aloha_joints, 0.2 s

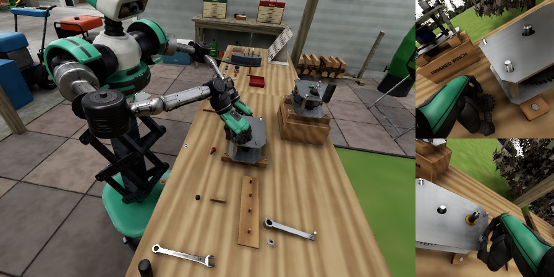R joints 95 35 -92 99 -127 77 -104, 576 -81 961, 0 0 -100, 99 -13 0, 4, tips 19 34 106, 18 61 109, 6 44 70, -10 42 63, -22 40 57. L joints 72 54 -82 107 40 -59 77, 552 167 859, 3 -20 -98, -99 -17 0, 30, tips 16 -15 108, 16 -79 108, 6 -43 75, -10 -40 66, -21 -39 60. Torso joints 256. Base. Camera 663 -687 1447, -24 74 -62, 93 35 5
[1.250, 0.951, -1.427, 1.864, 0.706, -1.022, 1.351, 0.32, 0.016, -0.015, 0.108, 0.016, -0.079, 0.108, 0.006, -0.043, 0.075, -0.010, -0.040, 0.066, -0.021, -0.039, 0.060, 1.665, 0.608, -1.602, 1.723, -2.220, 1.348, -1.807, 0.04, 0.019, 0.034, 0.106, 0.018, 0.061, 0.109, 0.006, 0.044, 0.070, -0.010, 0.042, 0.063, -0.022, 0.040, 0.057, 0.256, 0.000, 0.000, 0.000]

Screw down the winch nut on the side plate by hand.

[1.250, 0.951, -1.427, 1.864, 0.706, -1.023, 1.352, 0.32, 0.016, -0.015, 0.108, 0.016, -0.079, 0.108, 0.006, -0.043, 0.075, -0.010, -0.040, 0.066, -0.021, -0.039, 0.060, 1.665, 0.608, -1.602, 1.725, -2.219, 1.349, -1.806, 0.11, 0.019, 0.029, 0.106, 0.017, 0.066, 0.108, 0.006, 0.044, 0.070, -0.010, 0.042, 0.063, -0.022, 0.040, 0.056, 0.256, 0.000, 0.000, 0.000]
